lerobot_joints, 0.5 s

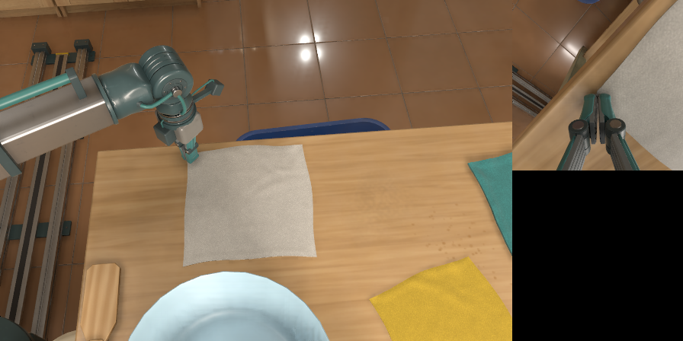R joints -25 89 155 136 -1 -88 -20, 732 319 15, 2 -1 -100, 72 -70 2, 1. Torso joints 629. Camera 854 -213 823, 1 51 -86, 100 -7 -3
{"j1.pos": -25.4, "j2.pos": 88.8, "j3.pos": 155.5, "j4.pos": 136.0, "j5.pos": -1.2, "j6.pos": -88.2, "j7.pos": -20.2, "grip.pos": 1, "t1.pos": 628.8}

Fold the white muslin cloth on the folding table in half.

{"j1.pos": -23.8, "j2.pos": 90.5, "j3.pos": 162.4, "j4.pos": 143.1, "j5.pos": -0.2, "j6.pos": -90.6, "j7.pos": -30.9, "grip.pos": 0, "t1.pos": 628.7}
